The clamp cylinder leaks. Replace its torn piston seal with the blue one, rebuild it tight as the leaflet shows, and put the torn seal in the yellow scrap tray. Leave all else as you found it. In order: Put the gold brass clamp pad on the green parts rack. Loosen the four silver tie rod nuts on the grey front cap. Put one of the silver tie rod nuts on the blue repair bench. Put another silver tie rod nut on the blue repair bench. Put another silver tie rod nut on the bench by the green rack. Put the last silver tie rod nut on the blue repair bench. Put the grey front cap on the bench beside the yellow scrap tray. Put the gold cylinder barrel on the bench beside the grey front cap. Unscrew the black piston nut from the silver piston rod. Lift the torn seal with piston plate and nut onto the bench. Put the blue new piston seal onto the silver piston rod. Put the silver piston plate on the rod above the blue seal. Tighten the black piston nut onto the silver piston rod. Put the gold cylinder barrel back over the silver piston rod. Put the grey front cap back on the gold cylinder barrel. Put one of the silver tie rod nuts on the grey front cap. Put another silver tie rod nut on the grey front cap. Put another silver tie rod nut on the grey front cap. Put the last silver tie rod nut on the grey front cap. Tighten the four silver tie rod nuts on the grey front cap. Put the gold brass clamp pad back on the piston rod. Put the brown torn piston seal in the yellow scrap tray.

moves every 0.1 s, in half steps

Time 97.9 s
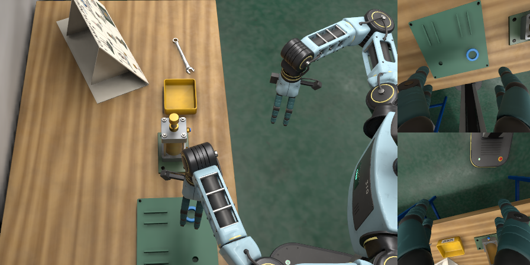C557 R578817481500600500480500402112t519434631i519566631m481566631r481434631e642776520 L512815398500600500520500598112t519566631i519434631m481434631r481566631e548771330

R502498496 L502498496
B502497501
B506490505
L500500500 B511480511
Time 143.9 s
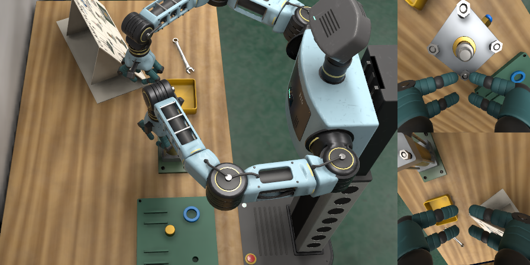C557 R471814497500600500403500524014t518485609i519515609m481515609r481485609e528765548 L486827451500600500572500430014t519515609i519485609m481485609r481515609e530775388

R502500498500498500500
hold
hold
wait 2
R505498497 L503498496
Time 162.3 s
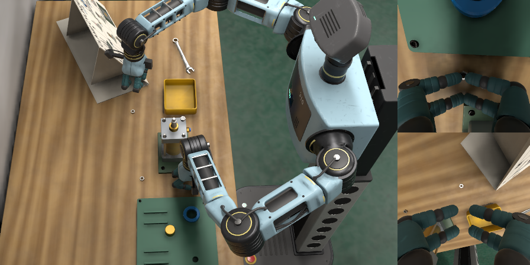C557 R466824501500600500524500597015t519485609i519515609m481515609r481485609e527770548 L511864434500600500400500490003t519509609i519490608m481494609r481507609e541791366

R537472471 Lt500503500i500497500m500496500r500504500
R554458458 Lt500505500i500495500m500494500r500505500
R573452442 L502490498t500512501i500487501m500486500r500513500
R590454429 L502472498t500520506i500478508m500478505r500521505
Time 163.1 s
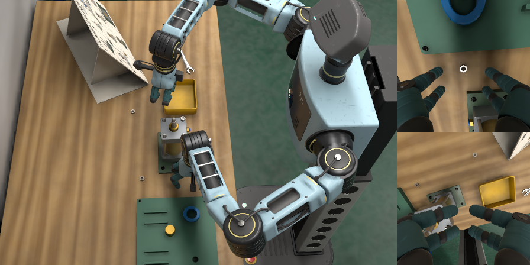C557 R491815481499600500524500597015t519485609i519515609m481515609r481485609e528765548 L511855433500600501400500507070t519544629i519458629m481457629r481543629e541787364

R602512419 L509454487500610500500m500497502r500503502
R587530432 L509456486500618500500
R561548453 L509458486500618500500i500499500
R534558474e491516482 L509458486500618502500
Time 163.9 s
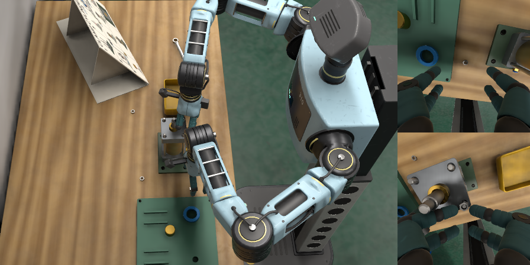C557 R508826468500600500524500597015t519485609i519515609m481515609r481485609e525768542 L514841428500600501487499599076t519546631i519454631m481454631r481546631e544778358

L511460486500620502500
L509460486500620502500
L509458486500620500500
L509458486498618500500
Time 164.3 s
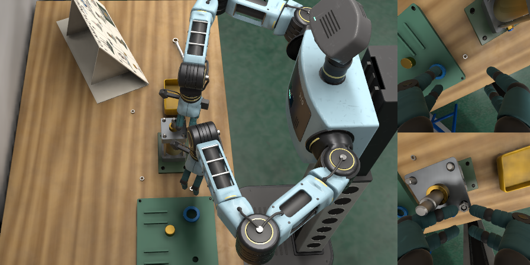C557 R508826468500600500524500597015t519485609i519515609m481515609r481485609e525768542 L515834426500600501555499584076t519546631i519454631m481454631r481546631e546775356

L509460486498614500500
L509464487500606500500
L508468489500592500500
L506474491500576500500e507484493
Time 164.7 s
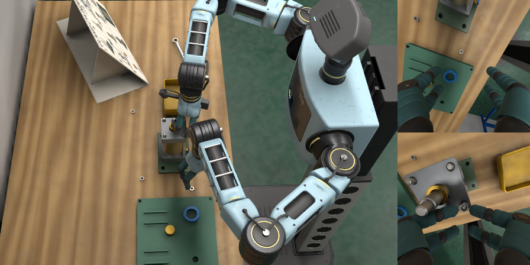C557 R508826468500600500524500597015t519485609i519515609m481515609r481485609e525768542 L516828423500600501594500535076t519546631i519454631m481454631r481546631e548773354

L505480495500558500500e505488495
L505486497500540500500
L504492499500522500500
hold
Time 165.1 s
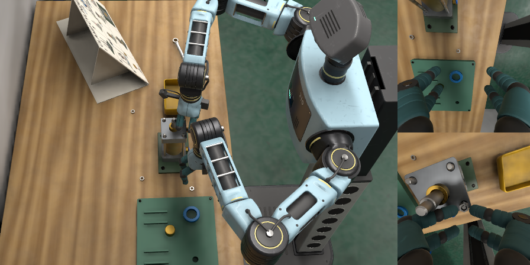C557 R508826468500600500524500597015t519485609i519515609m481515609r481485609e525768542 L517825423500600501600500507076t519546631i519454631m481454631r481546631e549771353

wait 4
R502500502 L502498502
R501500504
hold
L502500502
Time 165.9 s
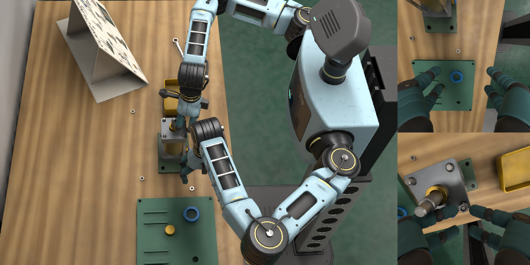C557 R508827468500600500524500597015t519485609i519515609m481515609r481485609e525768542 L517825423500600501600500506076t519546631i519454631m481454631r481546631e549771353

hold
hold
Rt500501500i500499500m500499500r500501500
Rt500505500i500495500m500495500r500505500
hold
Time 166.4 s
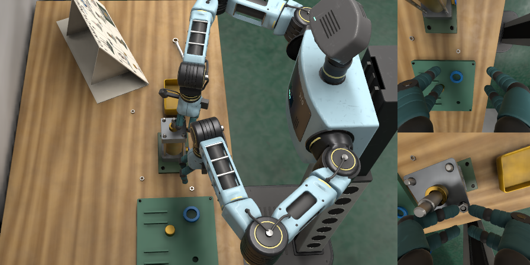C557 R508827468500600500524500597009t519488609i519513609m481512609r481488609e525768543 L517825423500600501600500506076t519546631i519454631m481454631r481546631e549771353

Rt500505500i500495500m500495500r500505500
Rt500499500i500499500m500495500r500505500
Rm500495500r500505500
Ri500500499m500495500r500505500
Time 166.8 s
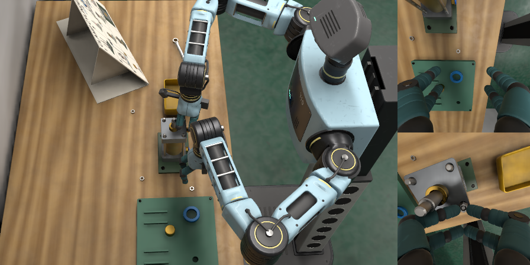C557 R508826468500600500524500597008t519488609i519511609m481507609r481493609e525768542 L517825423500600501600500506076t519546631i519454631m481454631r481546631e549771353

Rt500504498i500496497m500498498r500502498
Rm500498497r500502497
Ri500496498
R502500500500496500500t500503499i500496499
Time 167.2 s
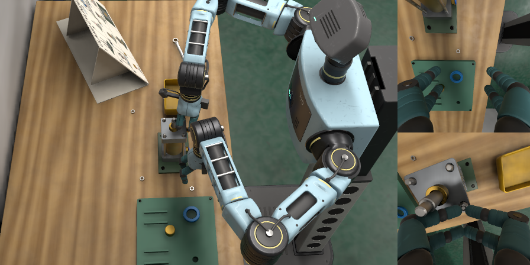C557 R508826468500600500523500597004t519490608i519510608m481507608r481494608e525768542 L517825423500600501600500506076t519546631i519454631m481454631r481546631e549771353

R502500502500476500500i500496498m500497498r500503498
R503500507500450500500t500503498i500495497
R502500513500414500500t500504498i500494496m500496497r500504497
R501500516500384500500
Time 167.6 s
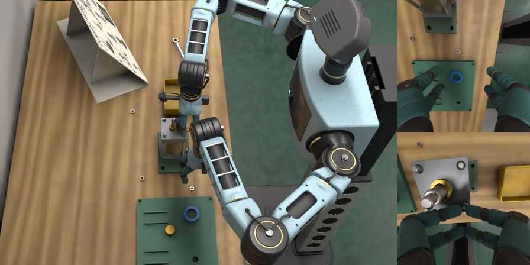C557 R508826469500600500491500600004t519491608i519510608m481506608r481494607e525769543 L517825423500600501600500506076t519546631i519454631m481454631r481546631e549771353

R498500520500364500500t500504497i500492495m500495496r500505496
R494500519500356500500
R490500518500354500500t500505497i500491495m500494496r500506496e504506511
R487500516500354500500t500506496i500490493m500493495e503502507
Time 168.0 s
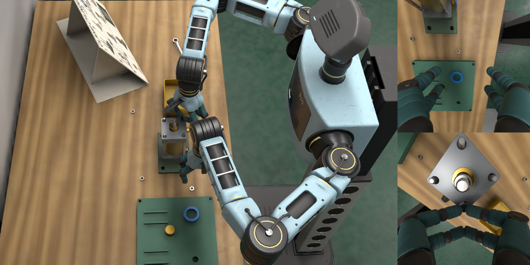C557 R506826473500600500420500560004t519491609i519510608m481506607r481494607e526770546 L517825423500600501600500506076t519546631i519454631m481454631r481546631e549771353

R482500510500354500500r500507495
R478500508500360500500
R483498503502390500500t500507495i500488492m500492494r500508494
R487496502502426500500
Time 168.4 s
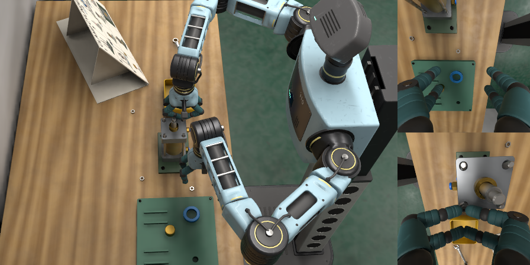C557 R503826474500600500401500489003t519491609i519510609m481505607r481495607e526771547 L517825423500600501600500506076t519546631i519454631m481454631r481546631e549771353

R494494501502456500500
R496494499500472500500
R500494500500484500500
hold
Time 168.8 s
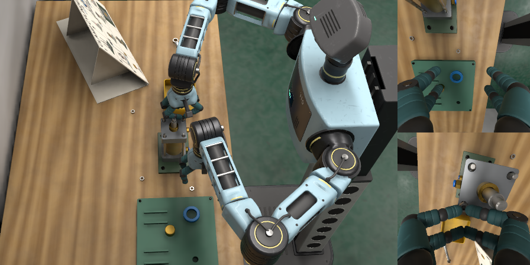C557 R502825474500600500404500472003t519491609i519510609m481505607r481495607e526771546 L517825423500600501600500506076t519546631i519454631m481454631r481546631e549771353

R502496500
hold
hold
hold
R502490502
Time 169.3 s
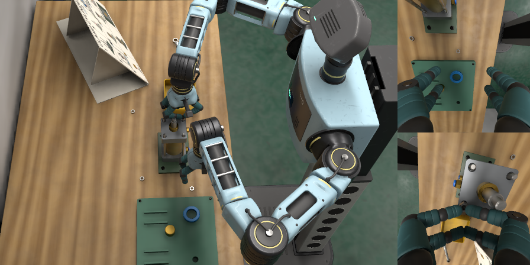C557 R502825474500600500404500472003t519491609i519510609m481505607r481495607e526770546 L517825423500600501600500506076t519546631i519454631m481454631r481546631e549771353

R499480504t500505497i500490492m500494496r500506496
R485476511500508502500
R467484524500518502500i500491493m500495497r500505497
R443518537500532500500
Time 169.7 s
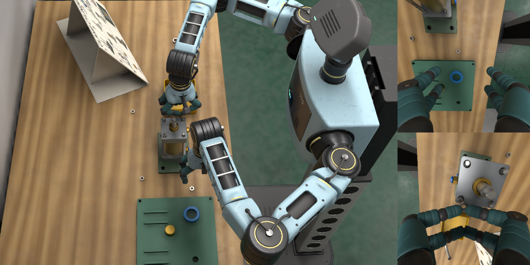C557 R499822475500600500403500476003t519490609i519510609m481506608r481494607e526769547 L517825423500600501600500506076t519546631i519454631m481454631r481546631e549771353

R427554548500540500500t500504497i500492494
R424590552500542500500r500505497
R426608550500540502500m500495497r500504497
R433618547500538502500
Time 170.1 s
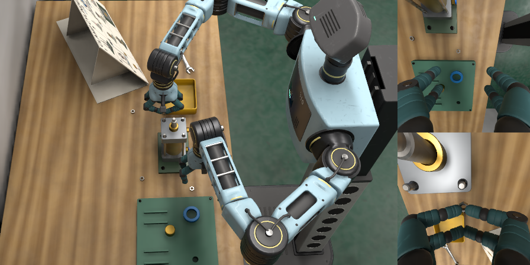C557 R487834483501600500400501499003t519490609i519510609m481506608r481494608e527775548 L517825423500600501600500506076t519546631i519454631m481454631r481546631e549771353

R436618544500536502500i500493494
R441612541500534502500m500496497
R448602534502530502500
R464588525501520504500
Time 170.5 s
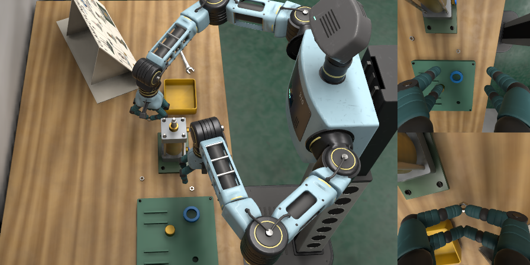C557 R476853490502600500402502519003t519490609i519509609m481506608r481494608e526783545 L517825423500600501600500506076t519546631i519454631m481454631r481546631e549771353

R478572516501512504500
R493550507
R500532502
hold
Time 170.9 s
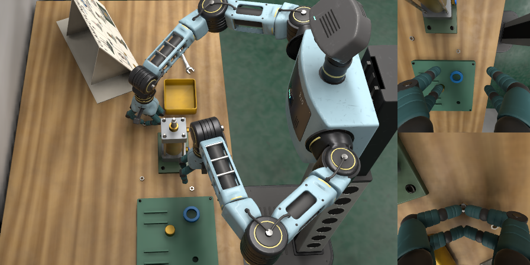C557 R473863492500600501403500524003t519490609i519509608m481506608r481494608e526788543 L517825423500600501600500506076t519546631i519454631m481454631r481546631e549771353

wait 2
R502500500
hold
Rt500503498i500495497m500497498r500503498
Rt500501499i500498499m500499499r500501499
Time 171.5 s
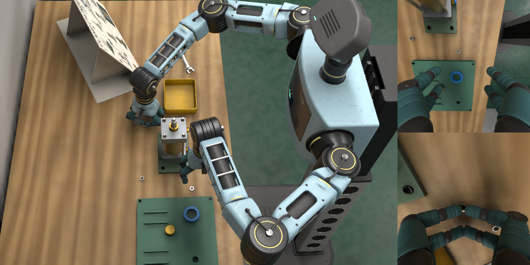C557 R473864492500600500403500524003t519490609i519509608m481506608r481494608e526788543 L517825423500600501600500506076t519546631i519454631m481454631r481546631e549771353

Rt500499500i500501500m500501500r500499500
Rt500497500i500503500m500503500r500497500
R502498500t500494500i500506500m500505500r500495500
R502488500t500492500i500507500m500510500r500490500
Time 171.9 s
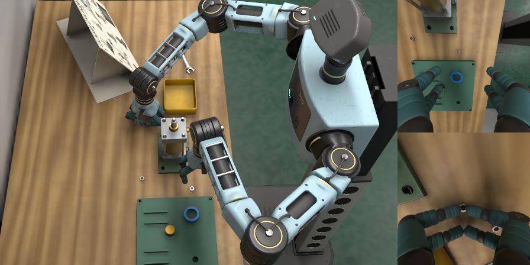C557 R473864492500600500403500524009t519487609i519512609m481509608r481491608e526788543 L517825423500600501600500506076t519546631i519454631m481454631r481546631e549771353

R502478500t500495500r500491501
R502466500m500506501
R502462500i500502501e496478501
R502466500
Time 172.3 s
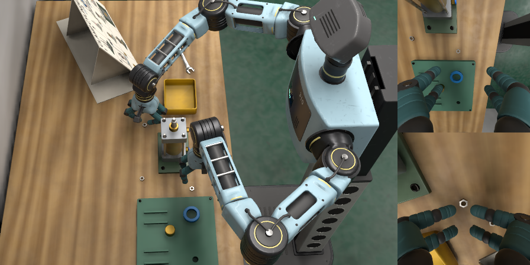C557 R473860492500600500403500524019t519482609i519517609m481517609r481483609e526786544 L517825423500600501600500506076t519546631i519454631m481454631r481546631e549771353

R502476500m500501500
R502486500
hold
hold
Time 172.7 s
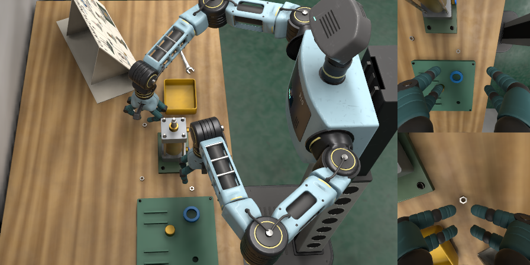C557 R473857492500600500403500524020t519482609i519518609m481518609r481482609e526784544 L517825423500600501600500506076t519546631i519454631m481454631r481546631e549771353

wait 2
Rt500494507i500506507m500506507r500494507
Rt500481518i500520518m500520519r500479519
Rt500465521i500537521m500537522r500463522
Rt500461513i500537515m500537515r500463515
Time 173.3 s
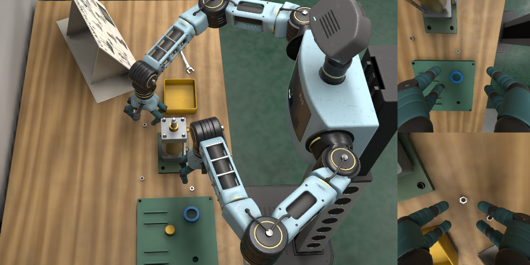C557 R473857492500600501403500524058t519462627i519536626m481536627r481464626e526784544 L517825423500600501600500506076t519546631i519454631m481454631r481546631e549771353

Rt500474505i500530505m500530505r500470505
Rt500486500
hold
Rt500498499
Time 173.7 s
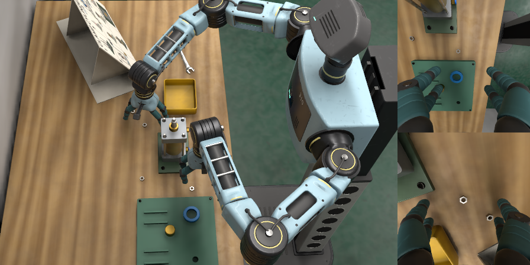C557 R473857492500600500403500524112t519434631i519566631m481566631r481434631e526784544 L517825423500600501600500506076t519546631i519454631m481454631r481546631e549771353

hold
Lt500503500i500497500m500497500r500503500
Lt500510501i500490501m500491501r500509501
Lt500515501i500484501m500484501r500516501
Lt500514500i500484499m500484499r500516499
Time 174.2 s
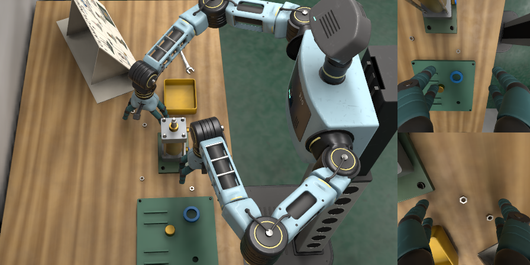C557 R473857492500600500403500524112t519434631i519566631m481566631r481434631e526784544 L517825423500600501600500506094t519556632i519445632m481445632r481555632e549771353

Lt500510499i500489499m500489499r500511499
Lm500494499r500506499
hold
Lt500501500
R504496501t500506500i500494500m500494500r500506500 Lt500495500i500506500m500506500r500494500
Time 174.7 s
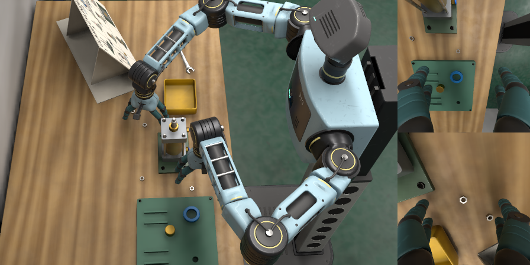C557 R473857492500600500403500524112t519434631i519566631m481566631r481434631e526784544 L517825423500600501600500506112t519566631i519434631m481434631r481566631e549771353

R504482499498504500500t500508501i500495501m500495501r500505501 L498502502508500500500t500488500i500512500m500512500r500488500
R507462495498508500500t500505502i500492502m500492502r500508502 L493506503520500500500t500488500i500512500m500511500r500488500
R511434488500514500500t500504499i500496499m500493499r500503499 L485514503536500501500t500489500i500511500m500511500r500489500
R513410484500518500500t500503499i500497499m500493499r500502499 L479520504550500504500t500494500i500510500m500510500r500490500
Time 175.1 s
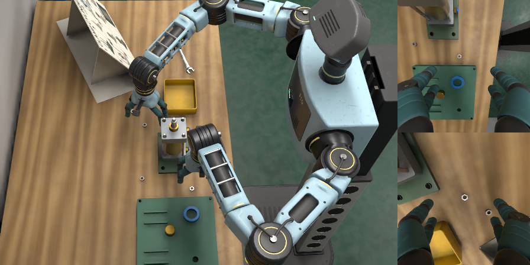C557 R474850491500600500404500529100t519442632i519558632m481557632r481441632e526782545 L515826424500599514600499506087t519551631i519448631m481448632r481552631e552773350

R518386481500524500500i500498499m500500499r500501499 L472524507564500505500i500505500m500505500r500495500
R519370477500526500500t500503500i500496500m500498499r500503499 L468528508574500505500t500497500r500497500
R521362476500528498500i500497500m500499499r500504500 L463530509580500506500t500499500i500501500m500501500
R521358476500530498500t500501500i500499500m500501500r500500499 L462532508582500507500t500495500i500507500m500507500r500493500
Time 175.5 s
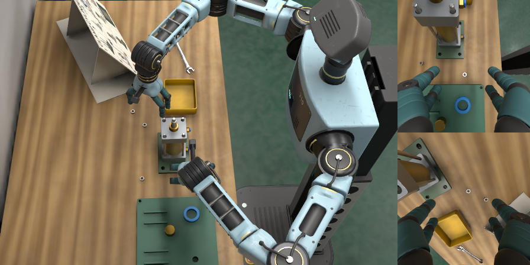C557 R477828487499600500410500543094t519445631i519555631m481554631r481444631e526774546 L509831426498585553600499505080t519548631i519452631m481452632r481548631e563781343

R524360474500534498500t500505501i500494501m500495501r500506501 L462534508582498507500t500499500i500501500m500501500r500499500
R527366469500538498500t500501500i500501500m500499500r500501500 L462534508580498506500t500495500i500506500m500506500r500493500
R535398460500550498500t500503500i500495500m500494500r500506501 L468530508568496506500t500500499i500499500m500499500r500501500
R543436450500560498500t500498499i500501499m500501499r500500499 L474524509556498505500t500501500e509566514
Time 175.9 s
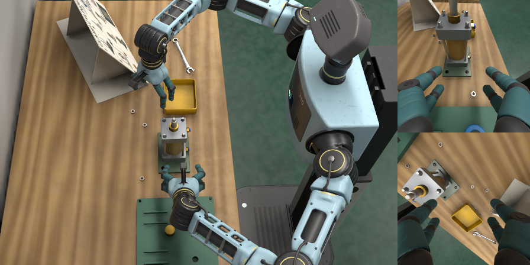C557 R481808481500600500423500564088t519448631i519552632m481551632r481448632e526764543 L503836428496554584600499505073t519545631i519456632m481455632r481544632e568790341

R549466443500570498500 L479518512546498505500t500502500e516604530
R557500432500582500500t500498500 L481518512542500505500e528642551
R563532423500596500500m500502500e489496463 L482518509540498504500e539666577
R562566425500594500500i500501500r500499500 L485518501533496501500e536644583
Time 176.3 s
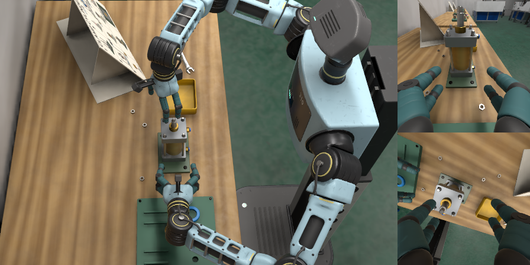C557 R489807471500600500456500590092t519446631i519553631m481553631r481447631e525762538 L500837430496534594600501504076t519546631i519454632m481454632r481546631e572810348

R554584436500580500500 L492514498524496501500e527604575
R537588459498554500500 L496510499e516560550
R523582478498530500500 L499504504506498499500
R511566494
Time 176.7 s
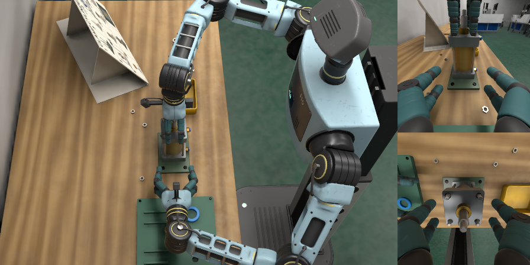C557 R496823462500600501493499600092t519446631i519554631m481554631r481446631e523766533 L498839430494524597600500506076t519546631i519454632m481454632r481546631e576823358

R504548501
R502526502
hold
hold
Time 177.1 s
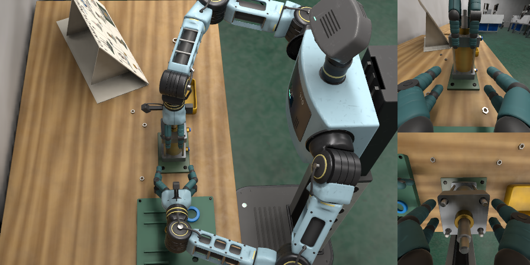C557 R496828461500600500494500600092t519446631i519554631m481554631r481446631e522769533 L498839430494524597600499506076t519546631i519454632m481454632r481546631e576824358

hold
Rt500503500i500496500m500496500r500505500
Rt500512500i500488500m500488500r500513500
Ri500487500m500488500r500513500
R504500503500502500500t500511500i500488500m500488500r500513500
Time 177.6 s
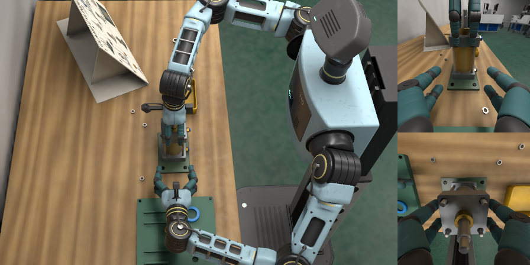C557 R496828462500600500494500600073t519455631i519545631m481545631r481456631e522769533 L498839430494524597600499506076t519546631i519454632m481454632r481546631e576824358

Rt500502500i500496500m500496500r500504500
R504500503500500500500t500514499i500478498m500478498r500522498
Rt500526496i500461492m500461492r500539492
R502498500500500500500t500532494i500452487m500452487r500548486 L503498505
L503498517
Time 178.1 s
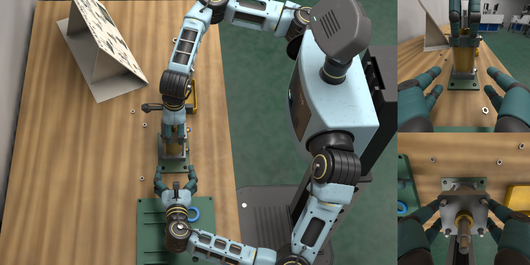C557 R496828461500600500494500600069t519458631i519543631m481544631r481458631e522769534 L498839430494524597600499506076t519546631i519454632m481454632r481546631e576824358

R502496502i500453486 L501498535
R502486502 L498498561
R502472502 L497498583
R502448502 L496498599
